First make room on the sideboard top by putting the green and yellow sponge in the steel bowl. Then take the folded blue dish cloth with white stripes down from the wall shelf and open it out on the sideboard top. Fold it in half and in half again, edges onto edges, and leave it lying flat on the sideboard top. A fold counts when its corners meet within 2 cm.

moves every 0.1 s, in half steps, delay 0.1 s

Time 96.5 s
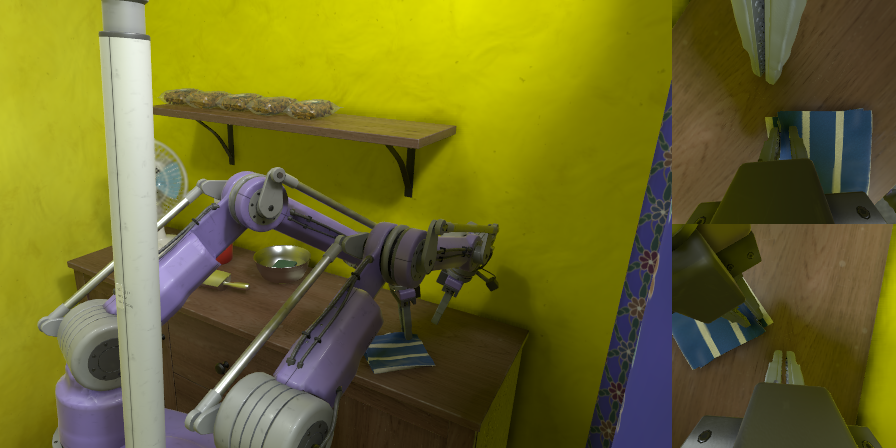C520 R569669538472595513542500591006e529584447 L550676531516599504522500402014e466570474

L500500500500500500496
hold
L501500499500500500497
hold
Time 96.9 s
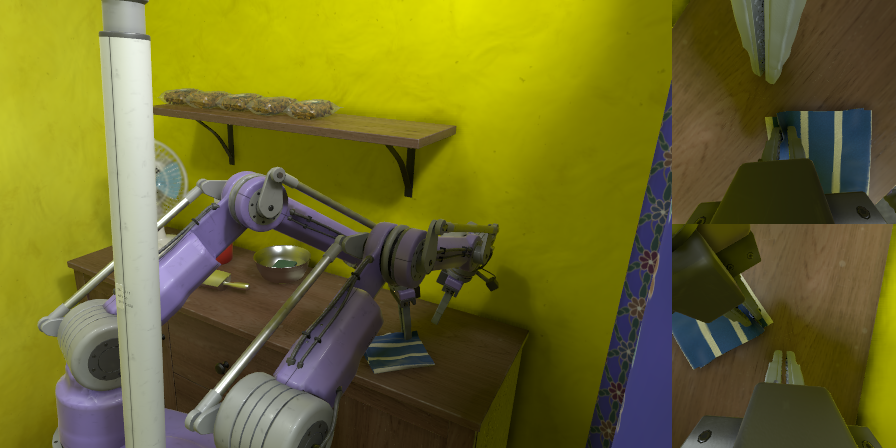C520 R569669538472595513542500591006e529584447 L550676531516599504522500402005e466570474

L500500500500500500497
hold
hold
hold
hold
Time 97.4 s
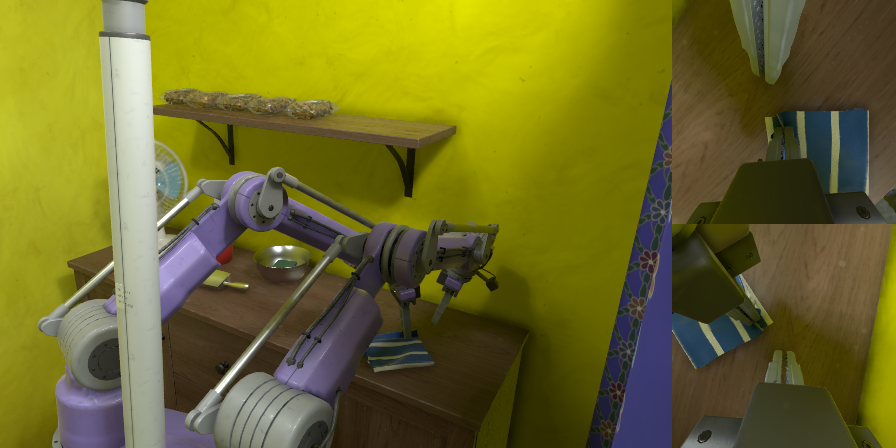C520 R569669538472595513542500591006e529584447 L550676531516599504522500402003e466570474

L500500500500500500505
hold
hold
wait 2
L497486494501500496500
